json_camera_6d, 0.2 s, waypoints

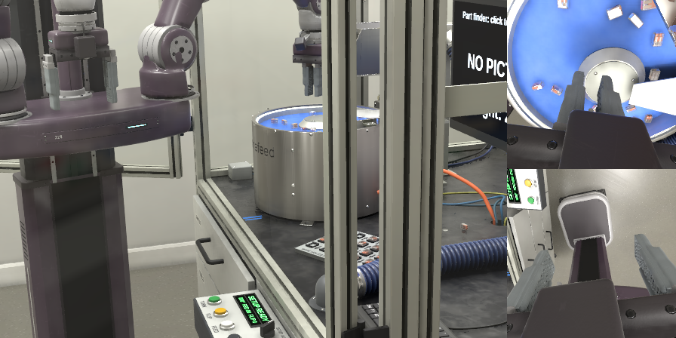R -303 -125 1508, 4 96 27, -88 16 -46, 94. L 154 -200 2162, 3 97 26, 81 12 -57, 18. Base. Camera 673, -4 -96 -27
{"right": {"position": [-0.303, -0.125, 1.508], "rotation": [0.482, 0.218, -0.849, -0.876, 0.160, -0.456], "gripper": 0.094}, "left": {"position": [0.154, -0.200, 2.162], "rotation": [0.579, -0.227, 0.783, 0.814, 0.124, -0.567], "gripper": 0.018}, "base": [0.000, 0.000, 0.000]}

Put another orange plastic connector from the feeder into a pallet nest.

{"right": {"position": [-0.303, -0.125, 1.508], "rotation": [0.482, 0.218, -0.849, -0.876, 0.159, -0.456], "gripper": 0.094}, "left": {"position": [0.157, -0.210, 2.210], "rotation": [0.505, -0.244, 0.828, 0.863, 0.108, -0.494], "gripper": 0.018}, "base": [0.000, 0.000, 0.000]}
